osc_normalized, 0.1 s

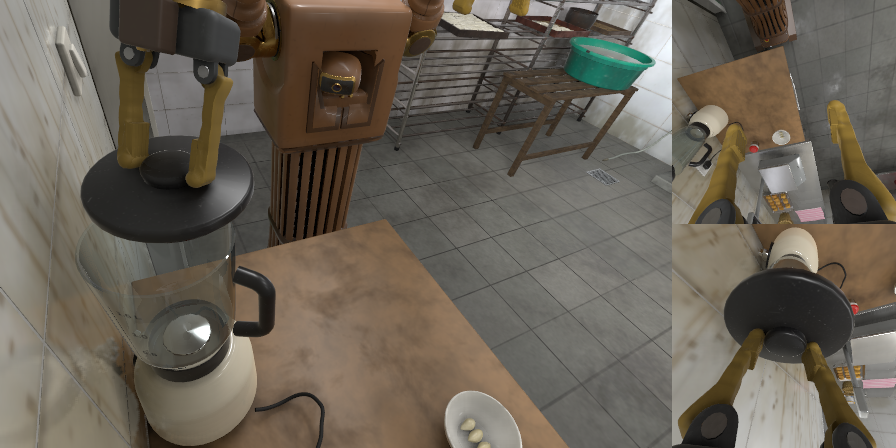R 597 -441 428, 31 -27 -91, 65 76 0, 49. L 463 34 529, 0 0 -100, 0 100 0, 100. Camera 898 -449 623, -62 40 -68, 43 89 13

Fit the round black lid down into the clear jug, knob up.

[0.018, -0.021, -0.047, 0.000, 0.000, 0.000, 0.21, 0.000, 0.000, 0.000, 0.000, 0.000, 0.000, -1.00]
